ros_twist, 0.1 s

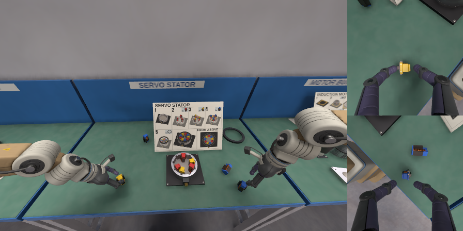R 327 -326 121, 8 9 -99, 74 -67 -1, 37, tips 0 -27 146, 0 27 146. L 369 248 61, 31 -31 -90, -71 -71 0, 36, tips 0 27 146, 0 -25 147. Base. Head -1 37. Camera 106 -2 613, 80 -2 -60, -2 -100 0

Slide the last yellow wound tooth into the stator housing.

right_twist: {linear: {x: 0.000, y: 0.000, z: 0.000}, angular: {x: 0.00, y: 0.00, z: 0.00}}
right_gripper: {position: 0.038}
right_thumb: {thumb_x: 0.000, thumb_y: 0.000, thumb_z: 0.000}
right_index: {index_x: 0.000, index_y: 0.000, index_z: 0.000}
left_twist: {linear: {x: 0.001, y: 0.000, z: -0.007}, angular: {x: 0.00, y: 0.00, z: 0.00}}
left_gripper: {position: 0.036}
left_thumb: {thumb_x: 0.000, thumb_y: 0.000, thumb_z: 0.000}
left_index: {index_x: 0.000, index_y: 0.000, index_z: 0.000}
cmd_vel: {linear: {x: 0.000, y: 0.000}, angular: {z: 0.00}}
head: {pan: 0.00, tilt: 0.00}
